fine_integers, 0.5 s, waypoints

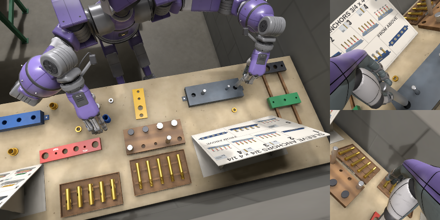R 480 -227 249, 0 0 -100, 100 0 0, 96, tips 15 -12 123, 21 106 124, 4 106 125, -13 107 122. L 532 401 151, 0 0 -100, -87 50 0, 11, tips 15 -34 124, 24 -59 125, 6 -60 125, -10 -43 55. Base. Camera 748 -120 920, -27 16 -95, 41 91 4
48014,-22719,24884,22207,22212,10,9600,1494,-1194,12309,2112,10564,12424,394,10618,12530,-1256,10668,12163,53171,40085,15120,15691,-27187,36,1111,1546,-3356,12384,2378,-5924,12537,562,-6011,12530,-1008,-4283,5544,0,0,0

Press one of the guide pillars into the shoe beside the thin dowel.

48008,-22732,24896,22202,22209,12,9600,1493,-1193,12310,2112,10562,12425,394,10616,12531,-1256,10666,12164,52972,40401,13613,15704,-27189,36,0,1726,-5311,11623,2172,-4845,12154,611,-5095,12126,-1006,-4287,5537,1,1,0
